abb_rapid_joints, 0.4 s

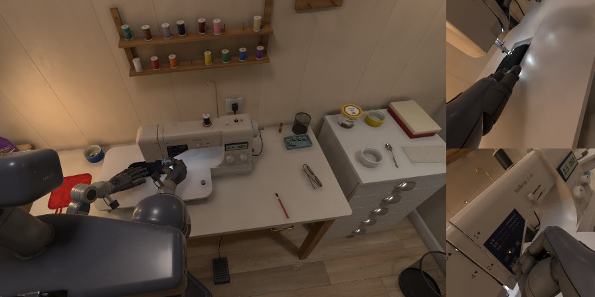R joints 27 -20 -37 114 -63 -29 133, 495 -168 912, 90 36 -24, 37 -93 0, 0, tips 21 44 80, 18 46 124, 6 43 74, -10 40 66, -22 38 60. L joints 19 2 -39 108 15 -66 -23, 437 28 796, 16 -6 -99, -74 65 -16, 30, tips 56 -104 74, 27 -144 97, 5 -153 102, -18 -145 98, -40 -123 85. Torso joints 543. Base. Camera -173 -343 1749, 64 -5 -77, -12 -99 -4
T_ROB_R: MoveAbsJ [27.4,-20.2,-37.3,114.3,-63.2,-29.3,133.1], vmax, fine, tool0;
T_ROB_R: g_MoveTo 0.0;
T_ROB_R: Set_thumb [21.1,44.0,80.2];
T_ROB_R: Set_index [17.6,46.4,124.0];
T_ROB_R: Set_middle [6.0,43.4,74.3];
T_ROB_R: Set_ring [-9.8,40.1,66.3];
T_ROB_R: Set_little [-21.9,38.4,59.8];
T_ROB_L: MoveAbsJ [19.3,1.9,-38.9,108.4,15.0,-65.6,-22.6], vmax, fine, tool0;
T_ROB_L: g_MoveTo 29.5;
T_ROB_L: Set_thumb [55.7,-104.0,74.2];
T_ROB_L: Set_index [27.0,-143.6,96.8];
T_ROB_L: Set_middle [4.8,-153.5,101.6];
T_ROB_L: Set_ring [-17.5,-145.0,97.5];
T_ROB_L: Set_little [-39.7,-122.6,85.2];
Set_torso [542.9];
Set_base [0.0,0.0,0.0];

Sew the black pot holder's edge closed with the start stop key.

T_ROB_R: MoveAbsJ [27.4,-20.2,-37.3,114.3,-63.1,-29.3,133.1], vmax, fine, tool0;
T_ROB_R: Set_thumb [21.5,44.4,79.7];
T_ROB_R: Set_index [16.9,47.7,124.8];
T_ROB_R: Set_middle [6.1,43.4,74.2];
T_ROB_R: Set_ring [-9.5,39.8,66.8];
T_ROB_R: Set_little [-21.8,38.6,59.3];
T_ROB_L: MoveAbsJ [19.1,2.9,-39.0,107.6,15.0,-66.5,-21.8], vmax, fine, tool0;
T_ROB_L: g_MoveTo 27.1;
T_ROB_L: Set_thumb [55.8,-104.2,74.3];
T_ROB_L: Set_index [27.0,-143.3,97.1];
T_ROB_L: Set_middle [3.7,-148.5,107.5];
T_ROB_L: Set_ring [-17.7,-144.6,97.9];
T_ROB_L: Set_little [-39.7,-122.5,85.3];
